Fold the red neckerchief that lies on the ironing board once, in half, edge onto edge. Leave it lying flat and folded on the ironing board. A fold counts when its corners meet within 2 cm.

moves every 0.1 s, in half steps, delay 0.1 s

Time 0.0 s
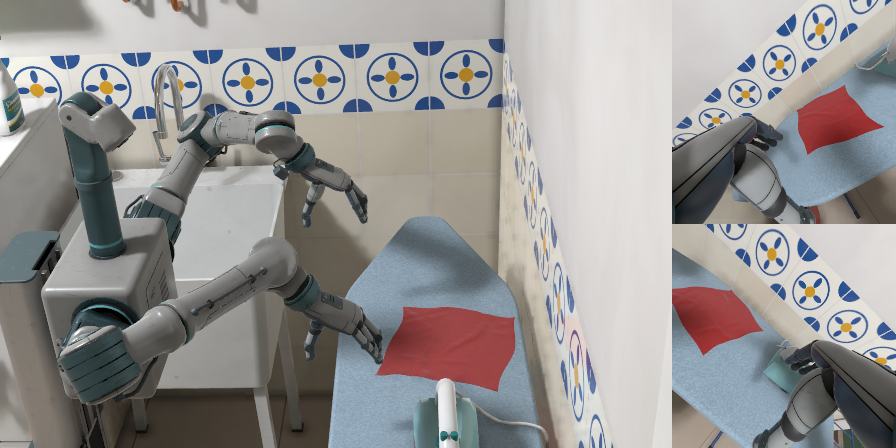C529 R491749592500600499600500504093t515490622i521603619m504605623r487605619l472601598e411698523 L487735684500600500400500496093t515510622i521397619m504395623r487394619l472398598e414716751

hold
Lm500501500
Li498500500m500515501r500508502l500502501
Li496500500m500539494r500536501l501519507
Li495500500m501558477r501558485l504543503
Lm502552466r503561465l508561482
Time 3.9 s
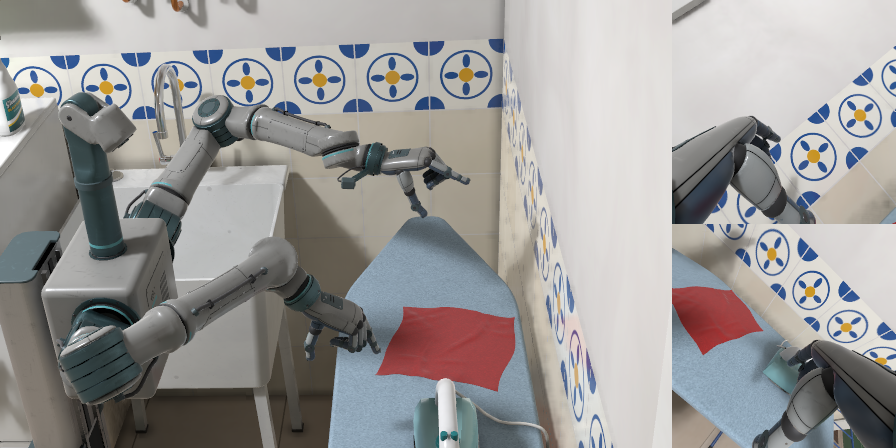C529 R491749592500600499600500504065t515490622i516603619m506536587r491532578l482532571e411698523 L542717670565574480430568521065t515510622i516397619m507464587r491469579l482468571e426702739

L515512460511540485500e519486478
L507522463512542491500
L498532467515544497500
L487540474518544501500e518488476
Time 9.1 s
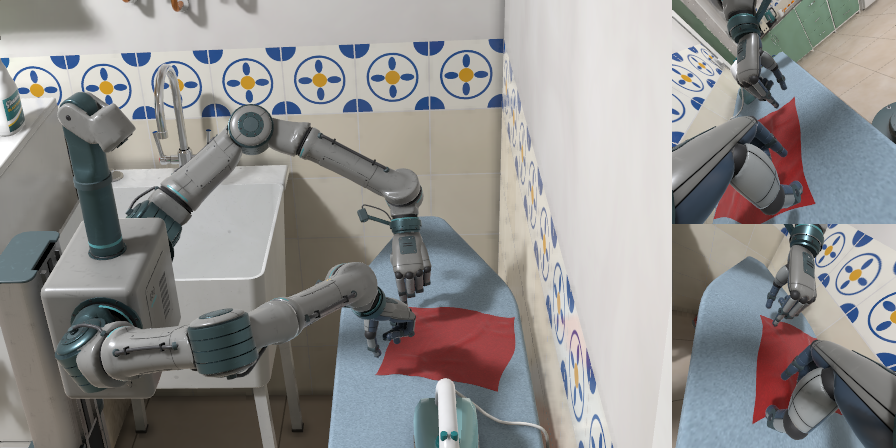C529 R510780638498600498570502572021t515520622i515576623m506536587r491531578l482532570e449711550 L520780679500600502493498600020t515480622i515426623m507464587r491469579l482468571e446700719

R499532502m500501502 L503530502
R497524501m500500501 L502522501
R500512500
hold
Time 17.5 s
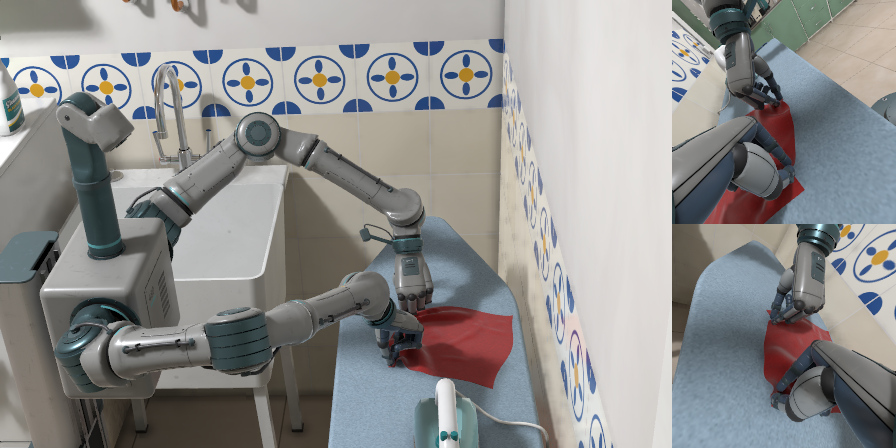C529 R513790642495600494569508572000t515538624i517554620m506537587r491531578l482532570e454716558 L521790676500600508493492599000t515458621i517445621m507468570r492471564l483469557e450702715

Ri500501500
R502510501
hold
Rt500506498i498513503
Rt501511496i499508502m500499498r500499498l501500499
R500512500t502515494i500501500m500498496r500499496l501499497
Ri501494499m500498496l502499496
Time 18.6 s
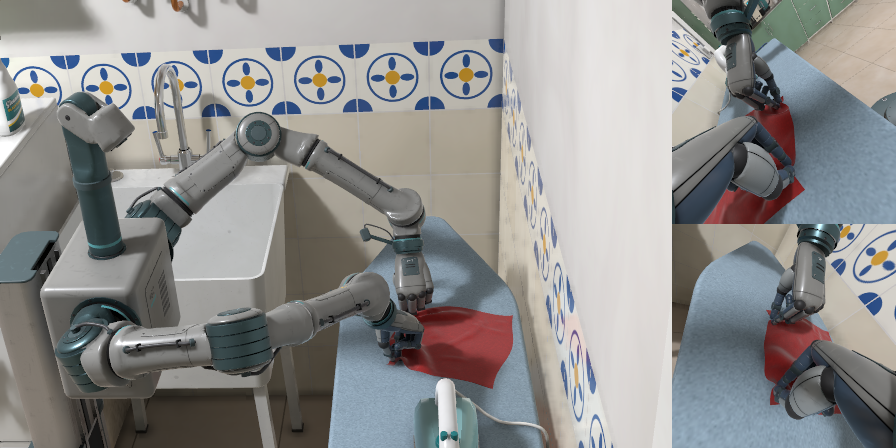C529 R513790642495600494569508572000t517547620i516559622m506537584r492530573l483530564e454716557 L521790676500600508493492599000t515458621i517445621m507468570r492471564l483469557e450702715

Rt499510497i501493498m500498496r500499496l501500496
Rt499510496m500498496r500499496
R500508500r500499496
R500502500m501498496r500499496l500500498 L502504501
R500494500r500500496 L502496501
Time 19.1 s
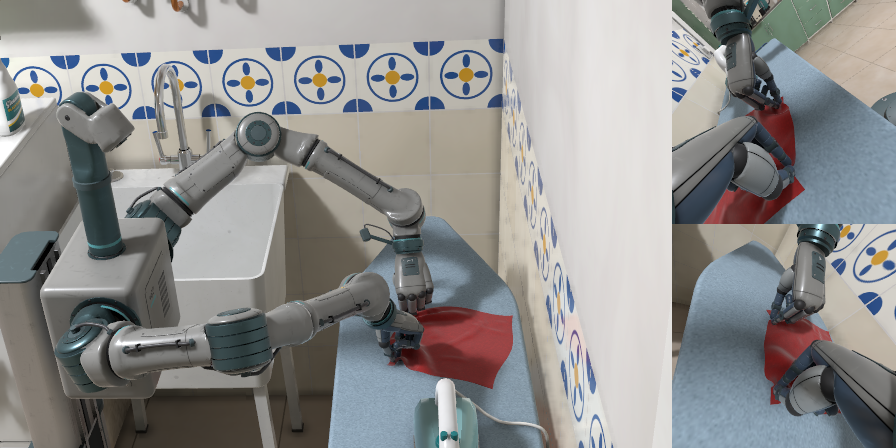C529 R513790642495600494569508572000t518548621i516559622m506537583r492529568l484530559e454716557 L521790676500600508493492599000t515458621i517445621m507468570r492471564l483469557e450702715

R501488498l500501499 L502486501
R501482498500502500500m500498496r500500497l500501499 L500476500
R500482500r500500497 L498474499
R500488500t497500501i499504501m500499504r499503513l499502514 L500482500
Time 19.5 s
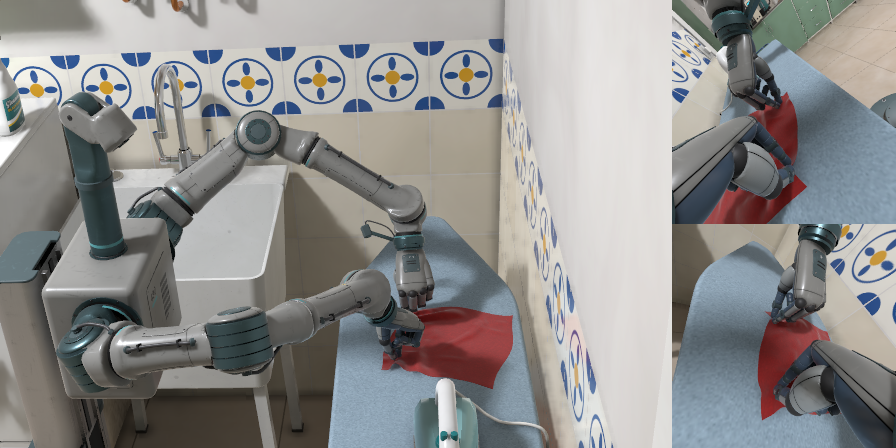C529 R513788642494600494569509572000t518548621i516559622m506537583r492528565l483531557e453715557 L521787676500600508493492599000t515458621i517444621m507468570r492471564l483469557e449701715

R501496498t497496501 L502492501
Rr499503511
Ri501496499
hold
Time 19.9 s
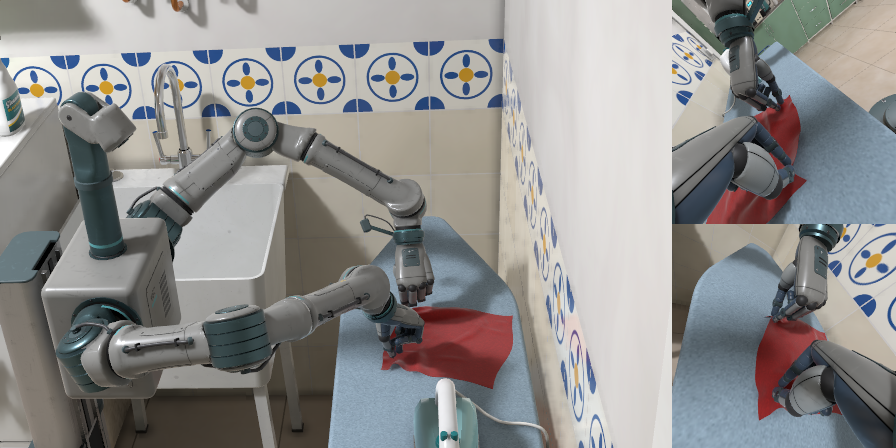C529 R513787642494600494569509571000t517545622i516563622m506536585r491531577l482532569e453714557 L521785676500600508493492599000t515458621i517444621m507468570r492471564l483469557e448700715

L498498499
R500500500i499504501 L498494499
Ri499506501 L498490499
Rt498500499i499509501
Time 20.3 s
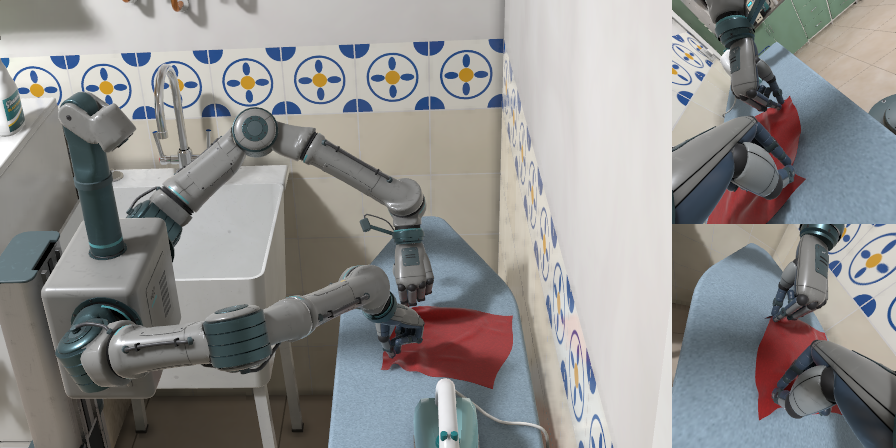C529 R513787642494600494569509571000t517544622i517559622m506536585r491532579l482532570e453714557 L521784676500600508493492599000t515458621i517444621m507468570r492471564l483469557e448700715

Rt498505498i500501500m500500499r500499497l501500499
Ri500498500m501499497r500499496l501499497
Rm501498496l501499496
Rm501498496r500499496l501499496
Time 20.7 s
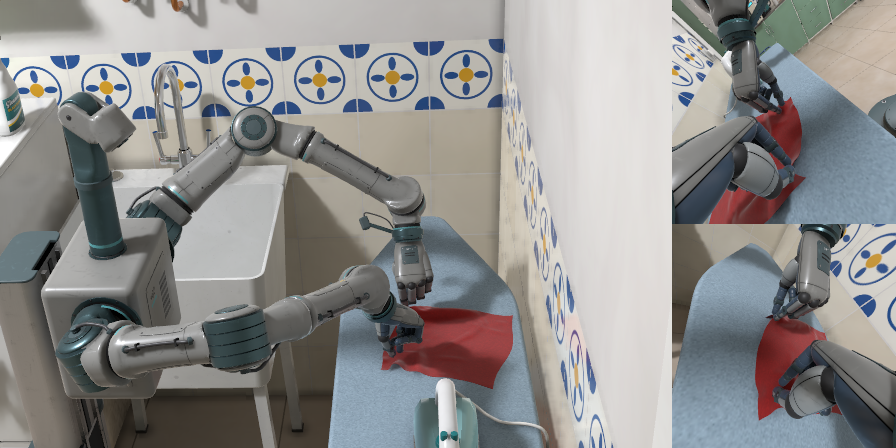C529 R513787642494600494569509571000t518546621i516564622m506536584r491531577l482532569e453714557 L521783676500600508493492599000t515458621i517444621m507468570r492471564l483469557e448699715

Ri500499500m500498496r500499496
Rt497491501m500501502r500501503l500501502
R499498502499498497500t498480501i499511501r500501503l500501502
R499494502497496494500t497474501i499514501e496482507
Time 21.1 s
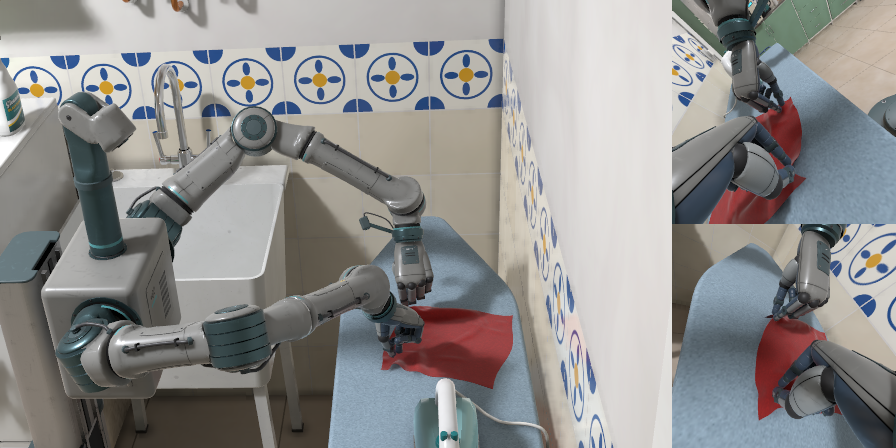C529 R513787642494600494569508572000t517543621i516562622m506536584r491531575l482531566e453714557 L521783676500600508493492599000t515458621i517444621m507468570r492471564l483469557e448699715

R496492503496492491500m500500502r500500502l500501504
R495492504494490490500r500500501
R495494504492490489500t500496500m500500501l500500502
R494494506493490487500l500500501
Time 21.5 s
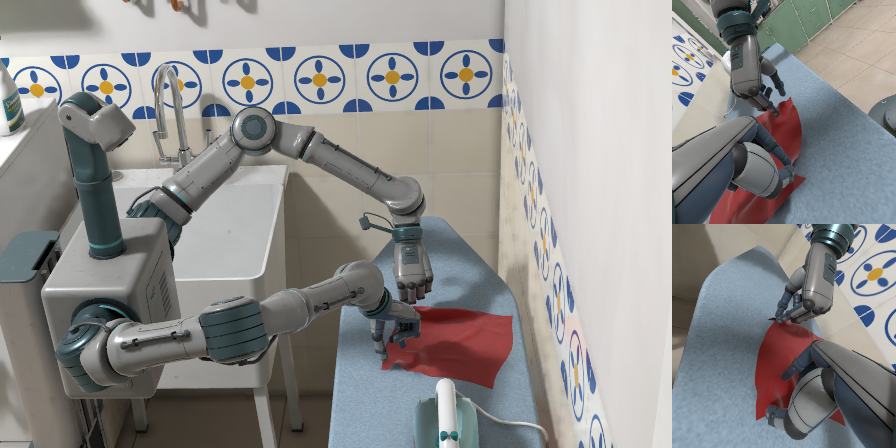C529 R513785642502599490565507575021t514520622i515575623m506536587r491531578l482532570e452711558 L521783676500600508493492599000t515458621i517444621m507468570r492471564l483469557e448699715

R493496508493488487500
R492496510492488486500
R493498508493490484500
R493500508493490487500
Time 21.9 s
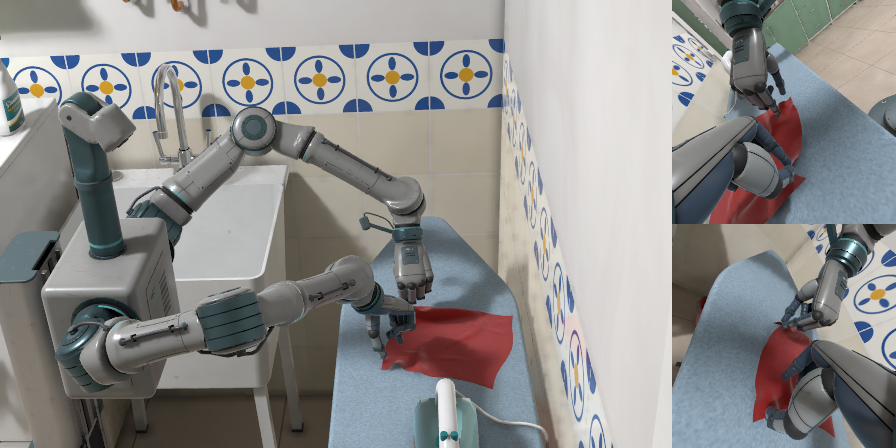C529 R512784644514598485559504580022t515519622i515576623m506536587r491531578l482532570e451707559 L521783676500600508493492599000t515458621i517444621m507468570r492471564l483469557e448699715

R494502506494490490500
R495502504494490490500
R496502503496492491500
R497504501496494491500
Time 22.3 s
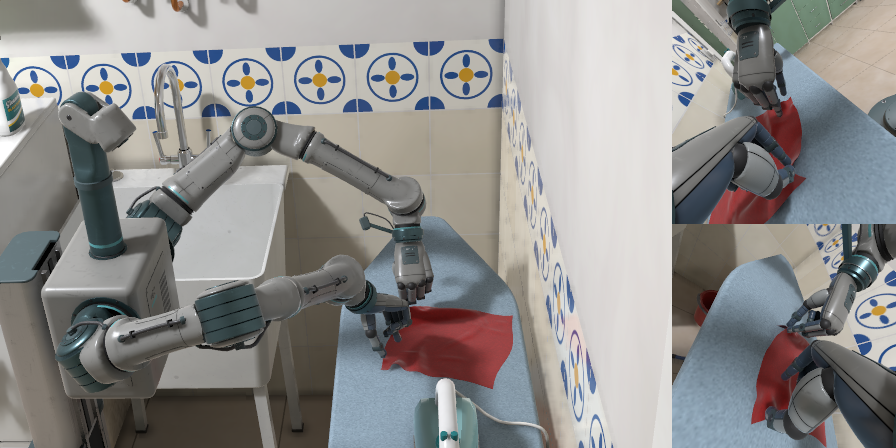C529 R511784645522596482554503584022t515519622i515576623m506536587r491531578l482532570e451705560 L521783676500600508493492599000t515458621i517444621m507468570r492471564l483469557e448699715

hold
R500500500
hold
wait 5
R499508497
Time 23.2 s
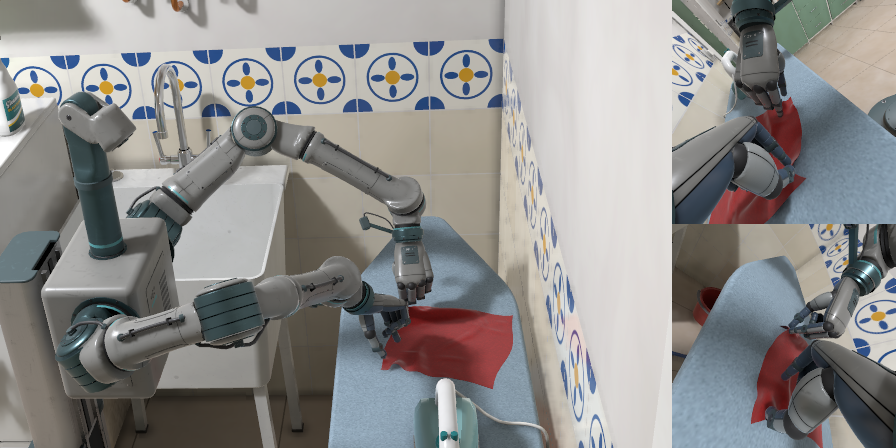C529 R511784645526595481552503585022t515519622i515576623m506536587r491531578l482532570e451704561 L521783676500600508493492599000t515458621i517444621m507468570r492471564l483469557e448699715

R499518497500498500500
R499522497
R499520497
R499516497
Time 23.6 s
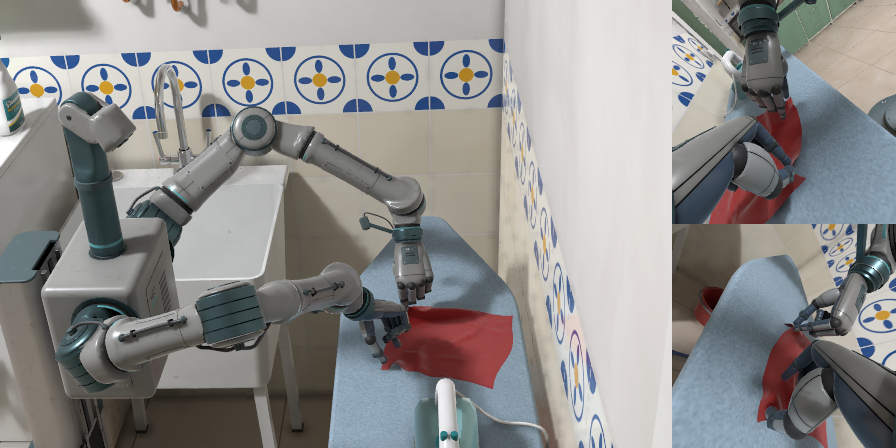C529 R511788644526595481551503586022t515519622i515576623m506536587r491531578l482532570e451706561 L521783676500600508493492599000t515458621i517444621m507468570r492471564l483469557e448699715

R500510500
R500504500
R500502500
hold
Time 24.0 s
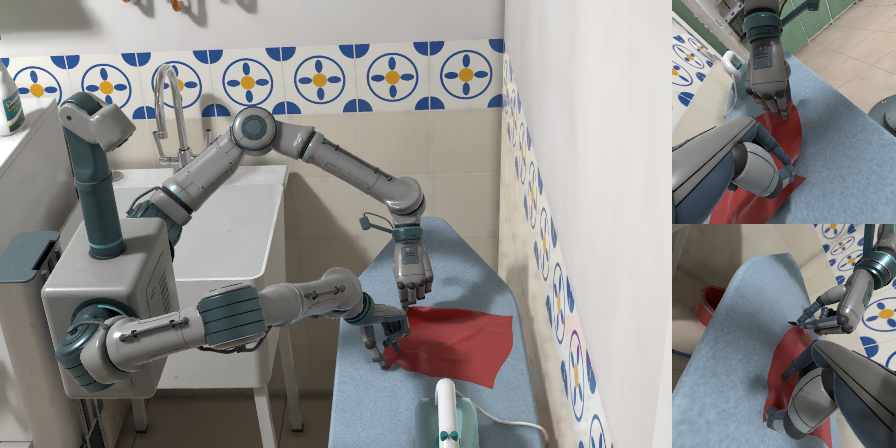C529 R511790644526595481551503586022t515519622i515576623m506536587r491531578l482532570e452707561 L521783676500600508493492599000t515458621i517444621m507468570r492471564l483469557e448699715

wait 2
R500502500
R500504500
R500508500
R500510500
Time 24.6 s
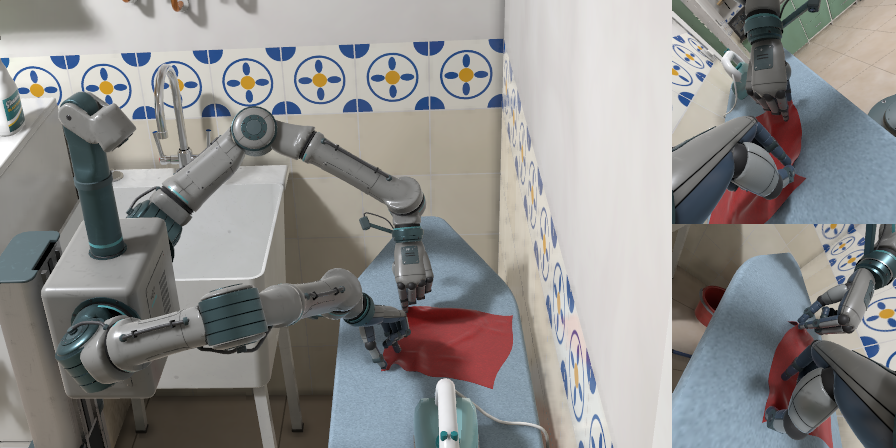C529 R511790644526595481551503586022t515519622i515576623m506536587r491531578l482532570e452707561 L521783676500600508493492599000t515458621i517444621m507468570r492471564l483469557e448699715

hold
R501510498500500500500
Rt502501500
Ri500501499
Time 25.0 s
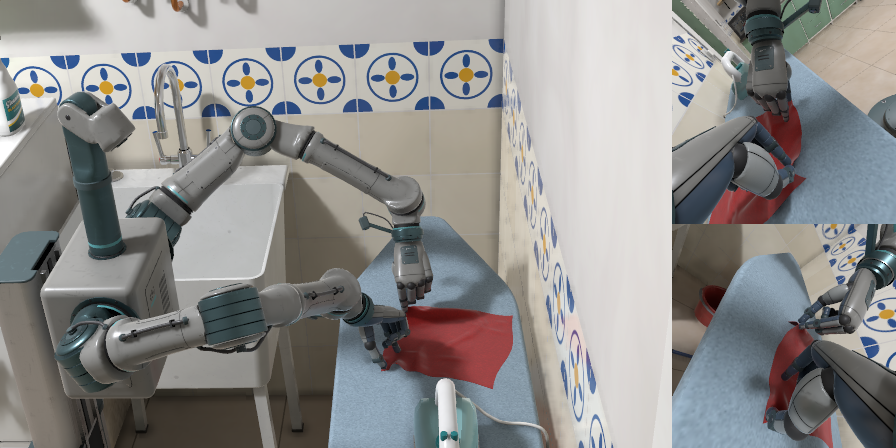C529 R511791644527594481551503586022t514518622i515576623m506536587r491531578l482532570e452707561 L521783676500600508493492599000t515458621i517444621m507468570r492471564l483469557e448699715

Ri501501499
Rt503501500
hold
hold
Rt502505500i500495500
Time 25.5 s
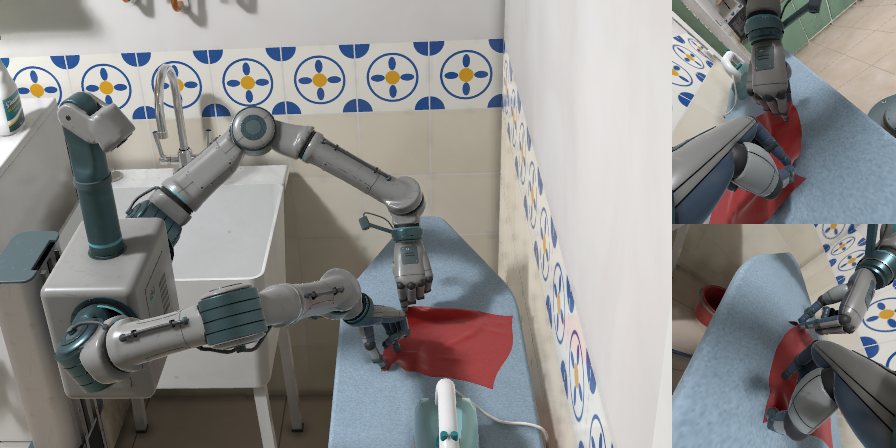C529 R511791644527594481551503586023t514518622i515577622m506536587r491531578l482532570e452707561 L521783676500600508493492599000t515458621i517444621m507468570r492471564l483469557e448699715

R502510501t501505500i500495501
hold
R503510502499500502500
Rt501504500i500491499
Rt501504500i500491499
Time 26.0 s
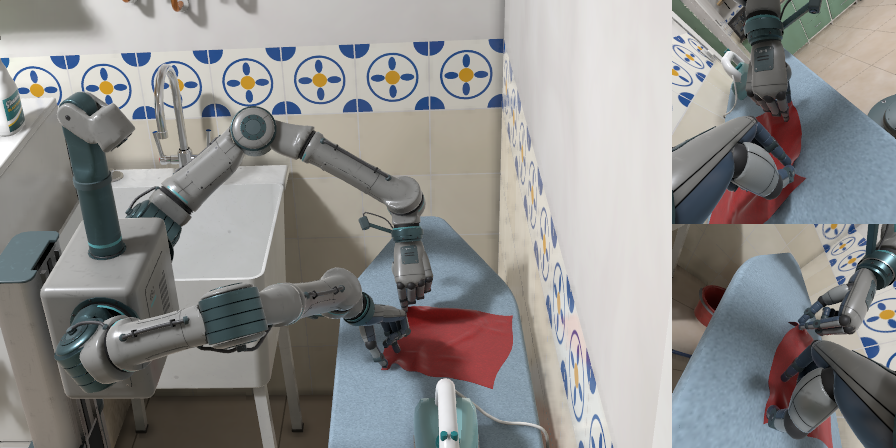C529 R511790645527594481551503586018t514521622i515573623m506536587r491531578l482532570e452707562 L521783676500600508493492599000t515458621i517444621m507468570r492471564l483469557e448699715

R503510499t501504500i501492499
R503510502497500501500t501505500i500496500
R503510502i500498500
R503510502t501506500
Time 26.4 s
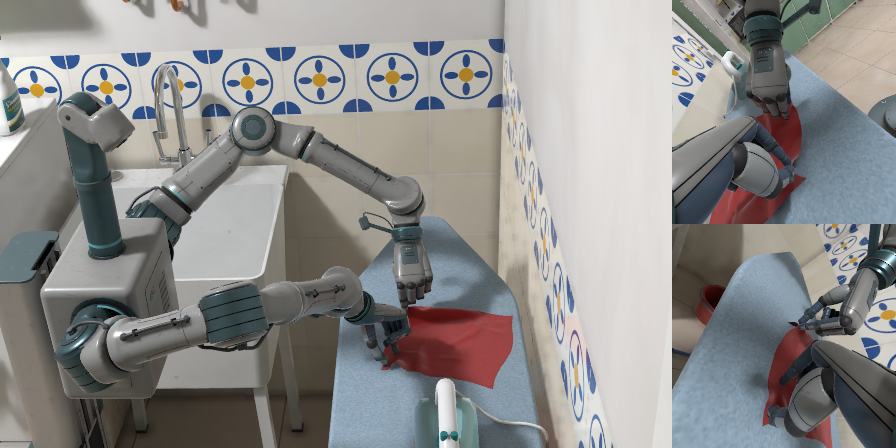C529 R511790645527594480551503586014t514523622i515566623m506536587r491531578l482532570e452707563 L521783676500600508493492599000t515458621i517444621m507468570r492471564l483469557e448699715

R502510501499500502500t501506500i500497500
R502510501i501496500
R503510502499500502500t502507499i501495499
R503510502t502507499i501495499
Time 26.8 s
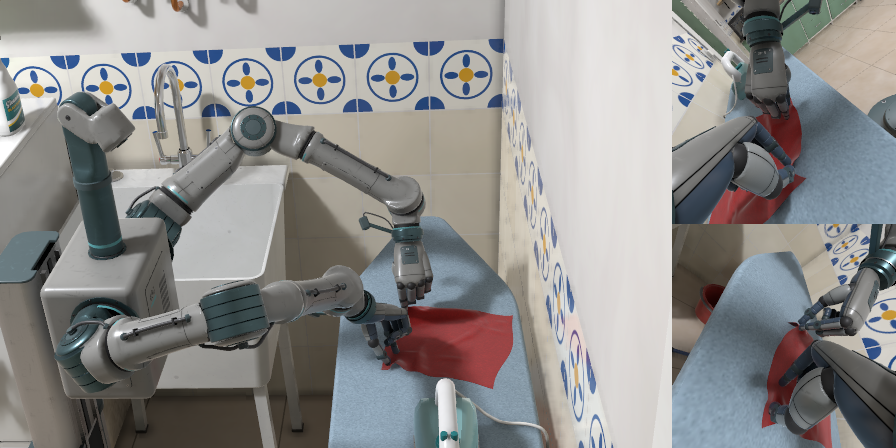C529 R512790646527594480551504586009t513526623i516563622m506536587r491531578l482532570e452707563 L521783676500600508493492599000t515458621i517444621m507468570r492471564l483469557e448699715

R502510501499500502500
R502510501t502505500i500501500
R502510501498500503500
Rt501505500i499503501
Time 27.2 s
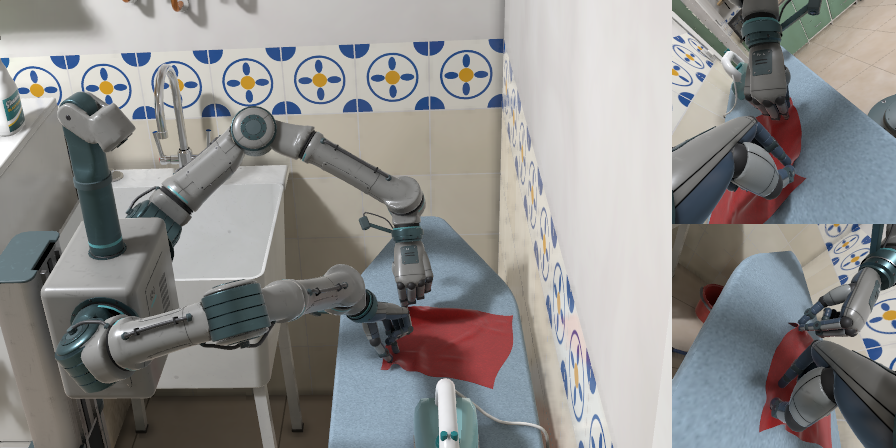C529 R512790646526594479551505586002t514531622i516561622m506536587r491531578l482532570e453707564 L521783676500600508493492599000t515458621i517444621m507468570r492471564l483469557e448699715

R502510501t501506500
R503510504
R503510504499500502500t501506500i500498500
R503510504t502507499i501496499
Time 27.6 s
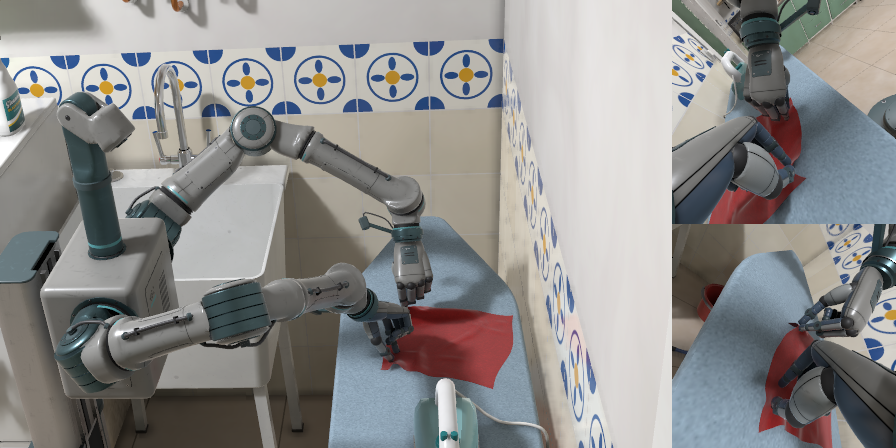C529 R512790646525594479551506586001t513534623i516562622m506536587r491531578l482532570e453707565 L521783676500600508493492599000t515458621i517444621m507468570r492471564l483469557e448699715

R503510504t502508499
R503510502499500502500t503508499i501497499
R503510502t503507499i500504501
R503510502t503507499i499506501
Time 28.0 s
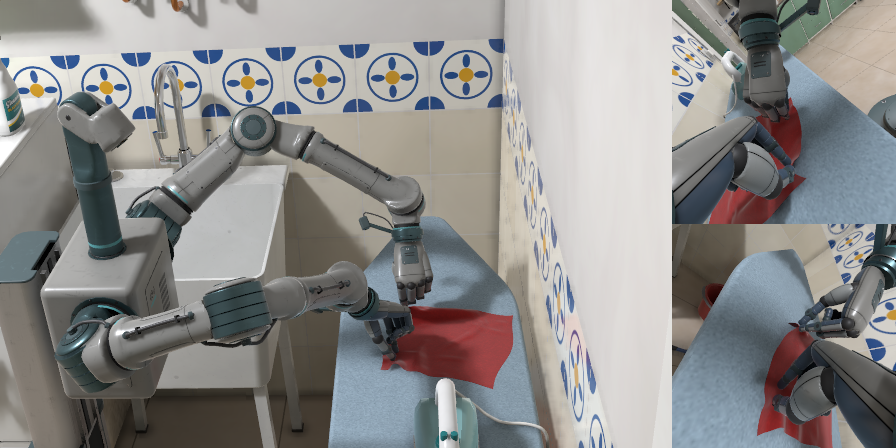C529 R513790647525594478551507586000t512537623i517558621m506537587r491531578l482532570e453707566 L521783676500600508493492599000t515458621i517444621m507468570r492471564l483469557e448699715

R503510504499500502500
R504510505i500498500
hold
R503510504i501496499
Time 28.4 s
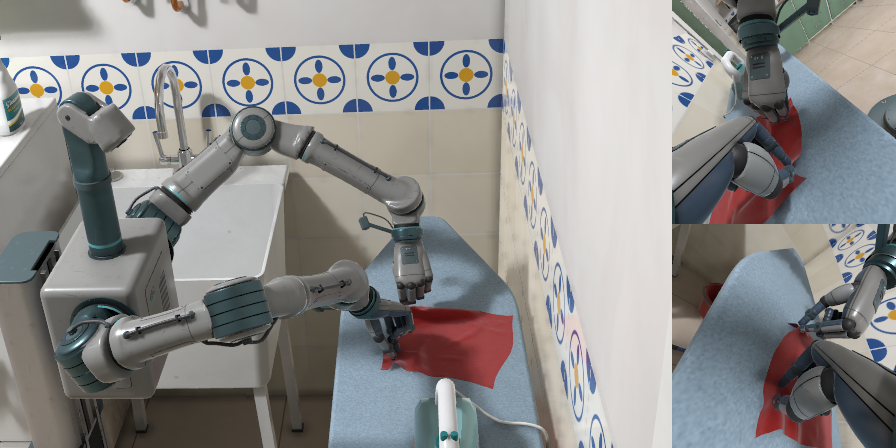C529 R513790648524594477551507586000t512537623i516560622m506537587r491531578l482532570e453708567 L521783676500600508493492599000t515458621i517444621m507468570r492471564l483469557e448699715

R503510504i501496499
R505510503499500502500i500497499
R505510503t503505498i500499500
R503510504
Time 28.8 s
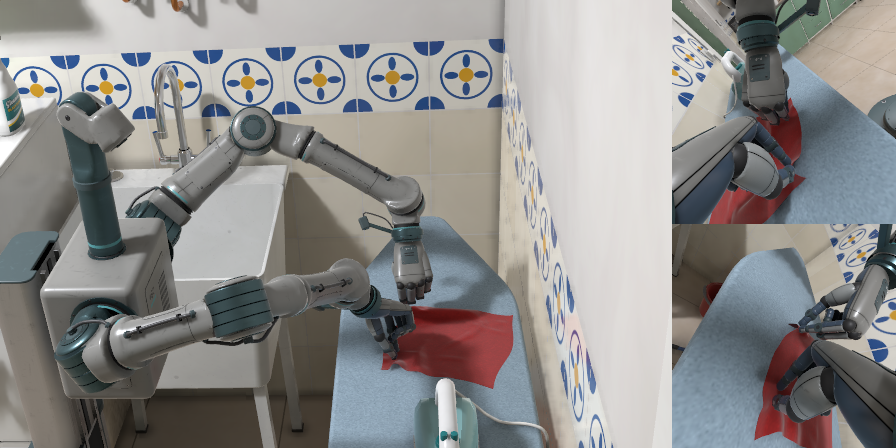C529 R513790648524594477551508586000t512537624i517556621m506537587r491531578l482532570e454708568 L521783676500600508493492599000t515458621i517444621m507468570r492471564l483469557e448699715

R503510504500500500500
Rt503505499i500497499
Rt503508497m500499499
Rt504513496i501493498m500498496r500499496l501500498
Rt504516494i501492497l501499496
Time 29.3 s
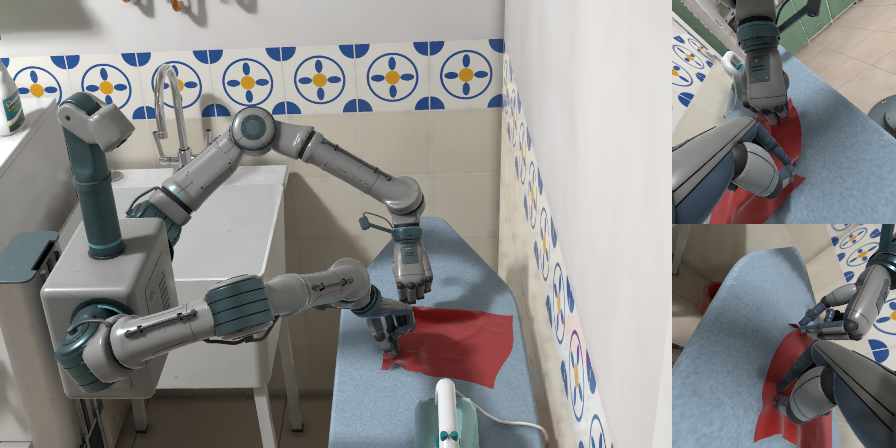C529 R514791648524594476551509585000t512536623i517554620m506537587r491531578l482532570e454708568 L521783676500600508493492599000t515458621i517444621m507468570r492471564l483469557e448699715

Rt504514495m500498496r500499496l502499496
Rt504514496i501494498m500498496r500499496l501499496
R502500501i501496499m500499497
R502496501501502503500t504504498i500504501m500499498r500500499l501500500
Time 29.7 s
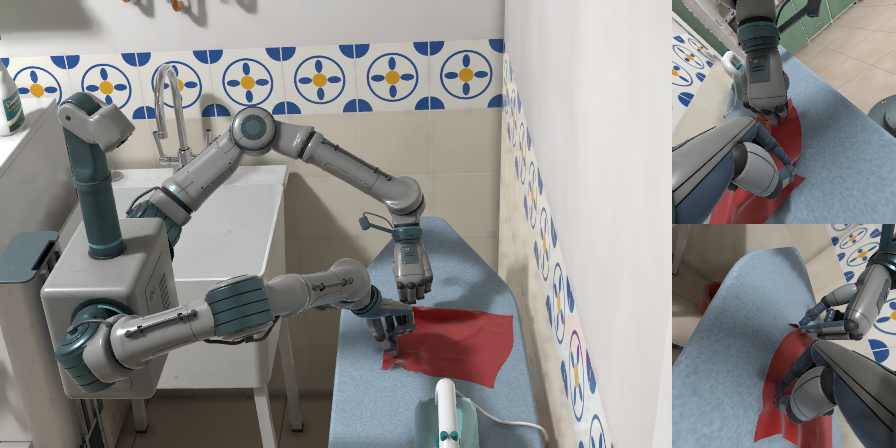C529 R514791648524594476551509585000t512540622i518549619m506537585r492530574l483531565e454708568 L521783676500600508493492599000t515458621i517444621m507468570r492471564l483469557e448699715

R501492498503502504500t503489500i498517503m500499501r500501503l500500502
R500486496506504506500t502478500i498521503m500499501
R500482491508506507500i497521502r500501503l499500502
R500484488510508508500t500487500m500500502r500501502l499500503e493490487 L500500500
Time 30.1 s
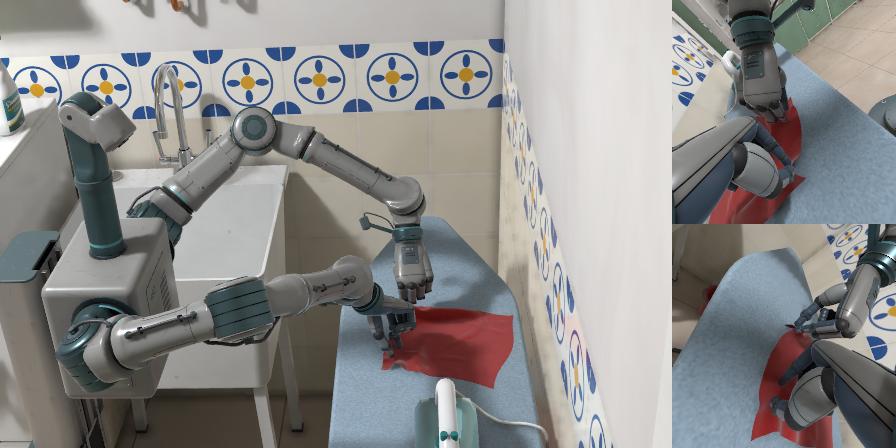C529 R514789648521595478553508585003t515532622i516563622m506536585r492531576l483531566e454708567 L521784676500600508493492599000t515458621i517444621m507468570r492471564l483469557e448699715

R500488488510508510500l499502505e490484492
R499492490509508509500e492486493
R499494490508508507500i500501500e493490492
R500496488510508508500e494494490
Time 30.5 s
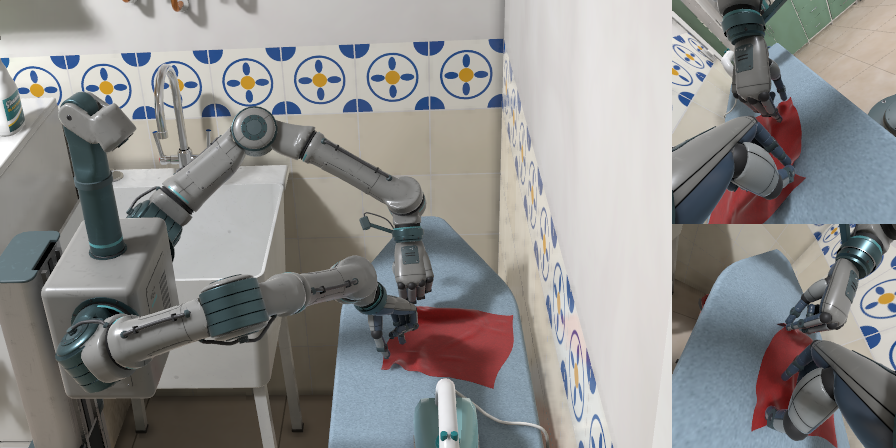C529 R513786646514598483557506582021t515519622i515575623m506536587r492532578l482532570e452705565 L521783676500600508493492599000t515458621i517444621m507468570r492471564l483469557e448699715

R500500488509508509500e496500486
R501500489509508509500e500508484
R500502491508506507500e504516481
R500504496506504506500e504520481
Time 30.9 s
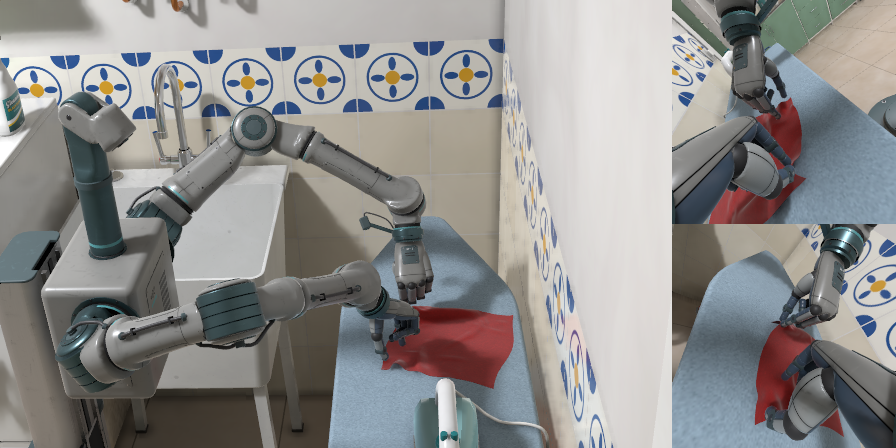C529 R513786644507599489562504578022t515519622i515575623m506536587r492532578l482533571e451705562 L521783676500600508493492599000t515458621i517444621m507468570r492471564l483469557e448699715

R499506497506504506500
hold
hold
hold
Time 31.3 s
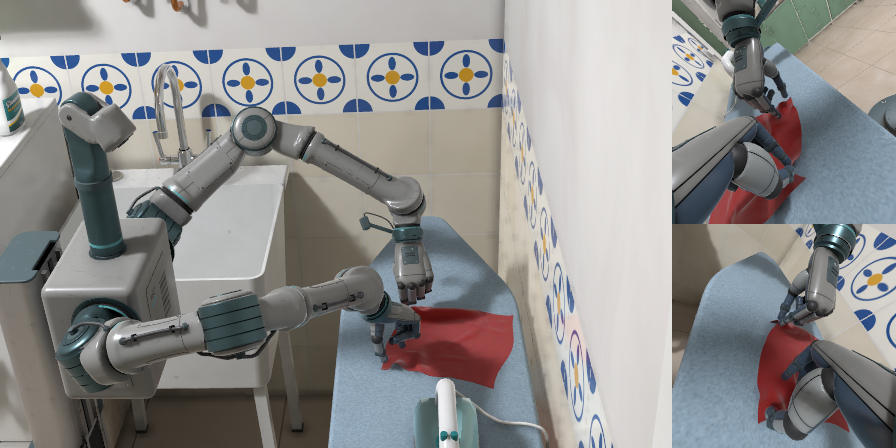C529 R513787643503600493564503577022t515519622i515575623m506536587r492532578l482533571e452708559 L521783676500600508493492599000t515458621i517444621m507468570r492471564l483469557e448699715

R500504500
R501508498499502502500
R501510498501502503500
R500510500
R500508500
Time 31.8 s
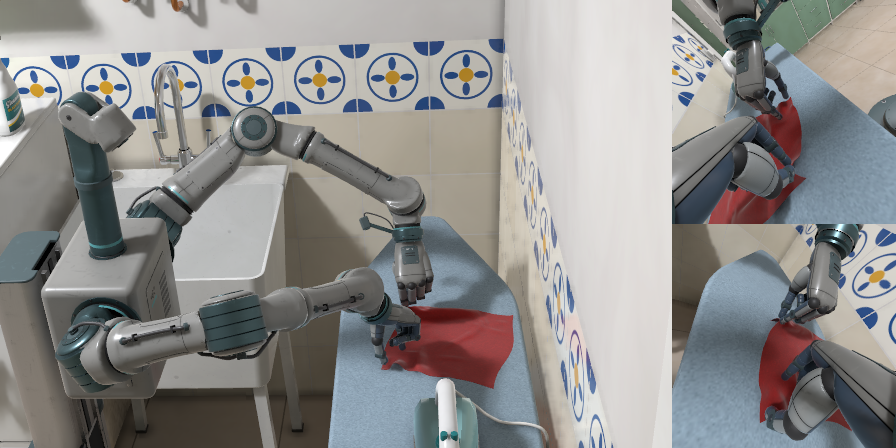C529 R513788643502600493564504576022t515519622i515575623m506536587r492532578l482533571e452709559 L521783676500600508493492599000t515458621i517444621m507468570r492471564l483469557e448699715

R498506499
hold
hold
hold
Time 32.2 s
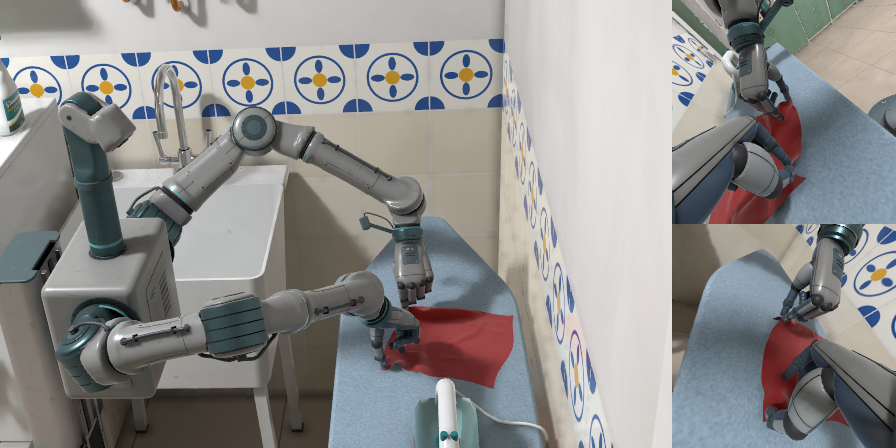C529 R513789643502600494564504576022t515519622i515575623m506536587r492532578l482533571e452709559 L521783676500600508493492599000t515458621i517444621m507468570r492471564l483469557e448699715

R500502500
R500504500
R500508500
R500508500
R500508500
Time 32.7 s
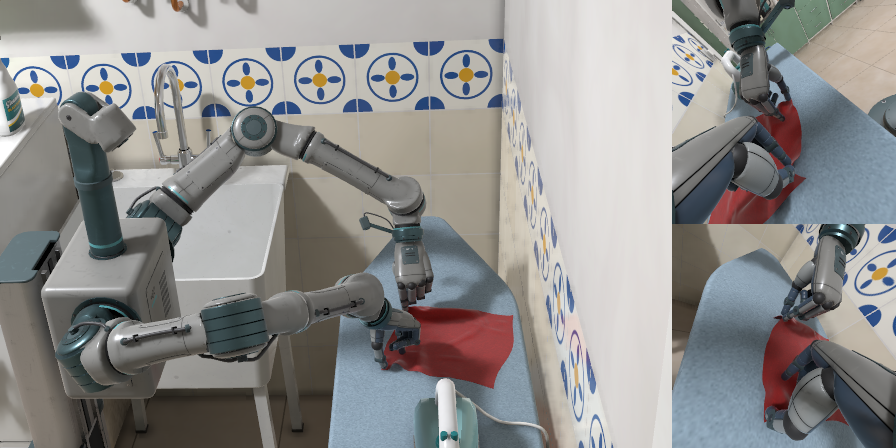C529 R513790643502600494564504576022t515519622i515575623m506536587r492532578l482533571e452710559 L521783676500600508493492599000t515458621i517444621m507468570r492471564l483469557e448699715

R500510500
Ri500501500
hold
Ri500502500
Rt500501500
hold
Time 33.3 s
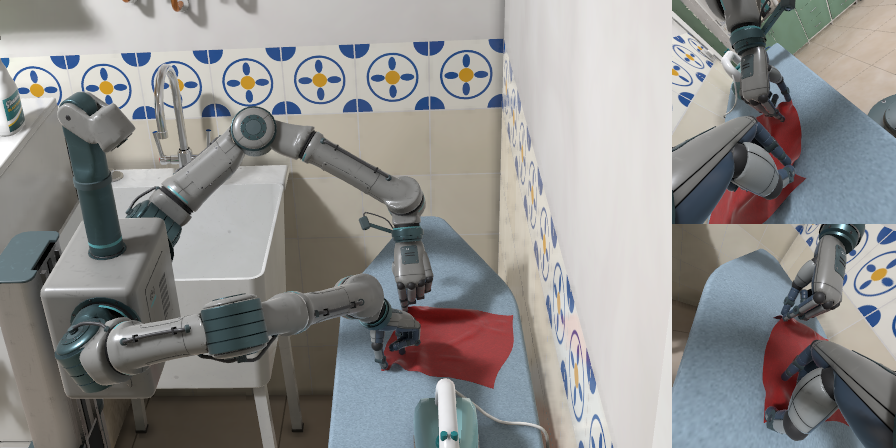C529 R513790643502600494564503576022t515519622i515575623m506536587r492532578l482533571e453710559 L521783676500600508493492599000t515458621i517444621m507468570r492471564l483469557e448699715

hold
Rt500503499i500499500
R502510501499502502500t501508499i501494500m500499497r500499497l501499498
R503510502498504503500t501511498i501490499m500498496r500499496l502499496
R503510502t500510498i501490499m500498496r500499496
R502510501496502503500t500507499i501490499m501498496r500499496l502499496
R500510500496504503500t500505499m501498496r500499496l501499496
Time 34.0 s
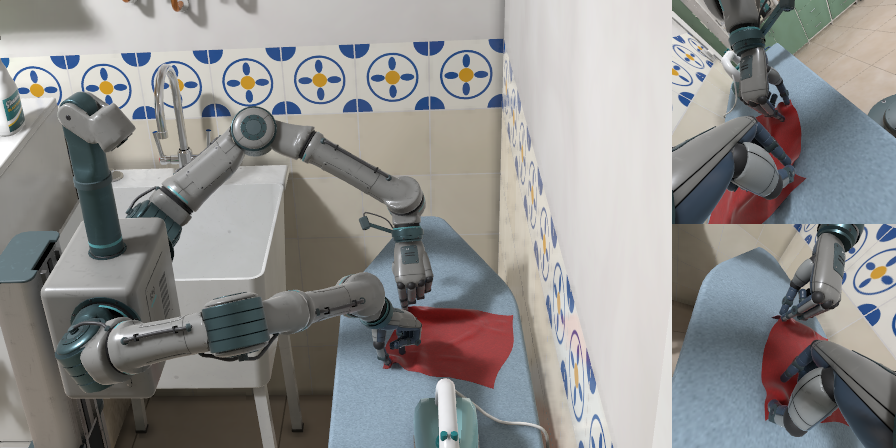C529 R514790644502600494566503575009t516528620i515571623m506534584r492531575l483531567e453710560 L521783676500600508493492599000t515458621i517444621m507468570r492471564l483469557e448699715

R500510500i501492499m500499496r500499496l501499496
R500510500t500504500i501492499m500499496r500499496l501499496
R500510500498504503500t500503500i501492499m500499496r500499496l501500496
R500510500t500503500m500499496r500499496
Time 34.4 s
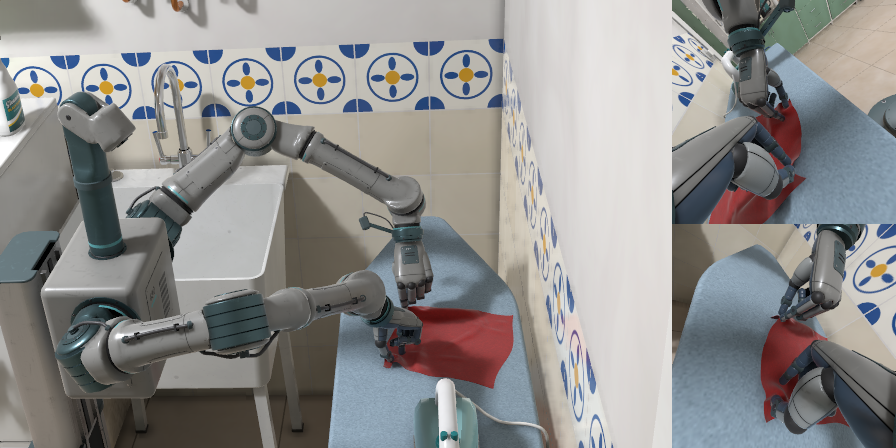C529 R514790645501600493567504574001t516533619i516566622m507533579r492530571l483530562e453710561 L521783676500600508493492599000t515458621i517444621m507468570r492471564l483469557e448699715

R500510500496502503500t500503500i501493499m500499496r500499496l501500498
Rt500502500m500500496r500499496l500500498
Rt500500501i500497499l500501499
Rt500498501i500499500m500501499r499501498l500501501
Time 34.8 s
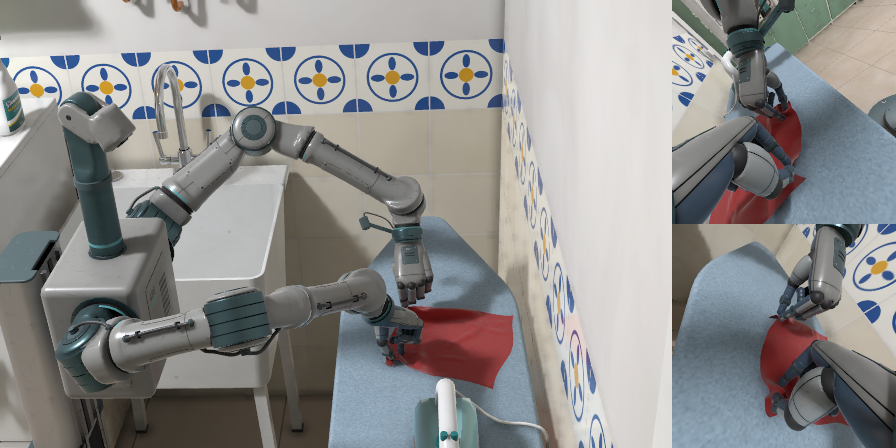C529 R514790645501600493568505573000t516537620i516562622m507532574r492528567l484530558e453710563 L521783676500600508493492599000t515458621i517444621m507468570r492471564l483469557e448699715

Rt499497501i499500500m500501502r499501501l500501504
Rt499496501i499501500m500501505r499501503l500500505
Rt499498501i500499500m500501506r500501504l500500506
Rt500500501m500502506r500501504l500501506
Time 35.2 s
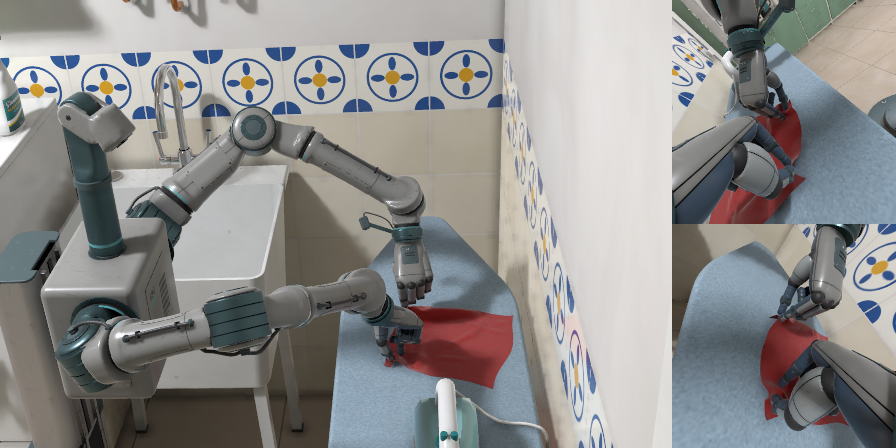C529 R514790645501600492568505573000t516534621i516563622m507533575r492529568l483531560e453710563 L521783676500600508493492599000t515458621i517444621m507468570r492471564l483469557e448699715

Rm500502505r500501504
R499510497m500501504l500501504
R499510497500502500500t500506499i501494499
R501510498503502499500t501510497i502489498m500499498r500499497l501500499
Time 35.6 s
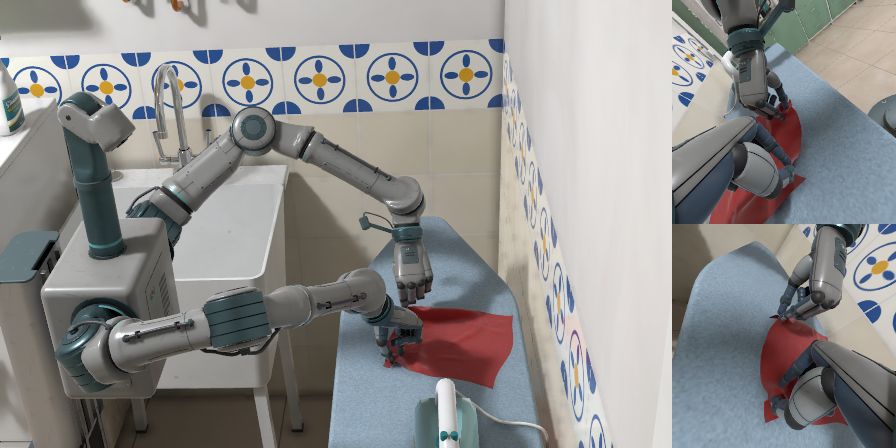C529 R514790645501600492568505573000t515533622i516563622m507534581r492530573l482531565e453710563 L521783676500600508493492599000t515458621i517444621m507468570r492471564l483469557e448699715

Rt501511497i502489498m500499496r500499496l502500496
R503510502500502500500t501512497i501491498m500499496r500499496
Rt501510498i501493498m500499496r500499496l501500496
R503508504500502500500t501510498i501494498m500499496r500499496l501500496
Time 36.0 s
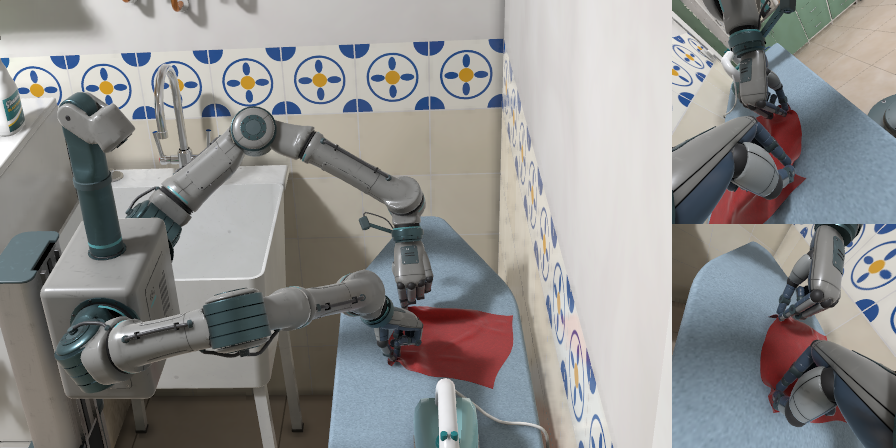C529 R514791645501600494569504572000t516540620i517552620m507534579r492530571l483531563e453709562 L521783676500600508493492599000t515458621i517444621m507468570r492471564l483469557e448699715

R503508502500504500500t501511497i501493497m500499496r500499496
R503510502t501512497m500499496r500499496l500500497
R503510502i501492497m500499496r500500496
R503510502499502502500m500499496
